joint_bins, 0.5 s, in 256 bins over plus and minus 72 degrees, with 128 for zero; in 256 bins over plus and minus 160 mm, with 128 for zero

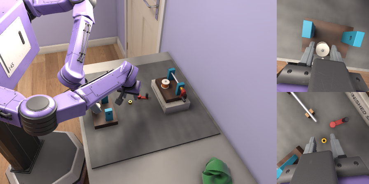R joints 85 18 84 74 -62 -75 -8, 571 21 58, 5 34 -94, 99 -14 0, 40. L joints 107 -1 64 99 60 85 -83, 431 -61 63, 32 12 -94, 37 -93 1, 44. Torso joints 760. Base. Camera 635 -656 790, -3 69 -72, 100 8 3

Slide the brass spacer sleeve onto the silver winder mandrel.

125 128 127 128 123 132 127 109 135 136 133 138 132 133 132 121 127 128 128 128
